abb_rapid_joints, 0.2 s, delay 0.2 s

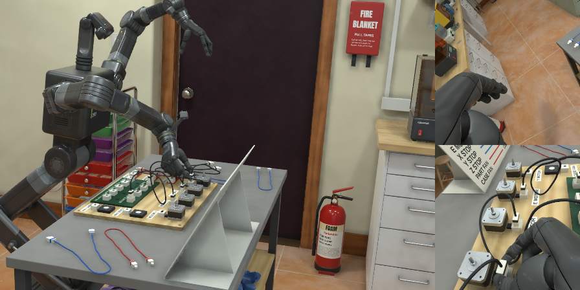R joints 116 43 -127 111 -130 89 7, 560 -304 908, 70 1 -72, -8 -99 -9, 6, tips 16 32 124, 15 61 126, 7 45 63, -10 43 56, -22 42 50. L joints 4 137 39 99 123 -76 35, 405 267 1261, 0 0 -100, -100 0 0, 96, tips 15 12 123, 21 -106 124, 4 -106 125, -13 -107 122, -28 -104 102. Torso joints 231. Base. Camera 1040 -2108 1498, -21 95 -25, 97 22 5
T_ROB_R: MoveAbsJ [115.5,42.5,-127.3,111.4,-130.4,88.6,6.7], vmax, fine, tool0;
T_ROB_R: g_MoveTo 6.2;
T_ROB_R: Set_thumb [15.7,31.9,124.5];
T_ROB_R: Set_index [15.4,61.0,125.7];
T_ROB_R: Set_middle [6.6,45.2,62.9];
T_ROB_R: Set_ring [-9.8,42.8,55.8];
T_ROB_R: Set_little [-22.1,42.0,50.4];
T_ROB_L: MoveAbsJ [3.8,136.6,39.1,98.9,123.4,-76.3,35.2], vmax, fine, tool0;
T_ROB_L: g_MoveTo 96.0;
T_ROB_L: Set_thumb [15.0,12.0,123.1];
T_ROB_L: Set_index [21.1,-105.7,124.2];
T_ROB_L: Set_middle [4.0,-106.2,125.3];
T_ROB_L: Set_ring [-12.5,-106.9,121.5];
T_ROB_L: Set_little [-28.1,-104.4,102.2];
Set_torso [231.4];
Set_base [0.0,0.0,0.0];

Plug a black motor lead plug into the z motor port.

T_ROB_R: MoveAbsJ [114.4,41.6,-128.5,112.2,-133.7,89.8,8.9], vmax, fine, tool0;
T_ROB_R: g_MoveTo 0.0;
T_ROB_R: Set_thumb [20.3,69.7,106.0];
T_ROB_R: Set_index [23.1,23.3,104.9];
T_ROB_R: Set_middle [6.6,45.3,63.1];
T_ROB_R: Set_ring [-9.8,42.8,56.8];
T_ROB_R: Set_little [-21.1,42.0,51.4];
T_ROB_L: MoveAbsJ [3.7,136.6,39.2,98.9,123.4,-76.3,35.2], vmax, fine, tool0;
